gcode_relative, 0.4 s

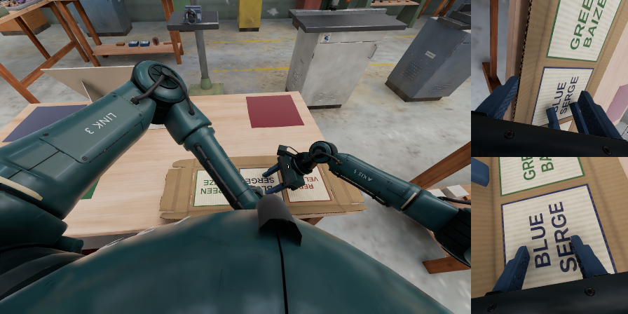R 427 -44 18, -14 62 -77, 97 22 1, 58. L 324 13 57, 54 14 -83, 81 19 56, 83. Base. Head 10 52. Camera 101 13 562, 61 11 -79, 17 -98 0

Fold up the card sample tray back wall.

T1 G91 G1 X0.0 Y0.0 Z0.0 A0.0 B0.0 C0.0 S59.7
T2 G91 G1 X6.8 Y1.4 Z5.5 A0.0 B0.0 C0.0 S80.0
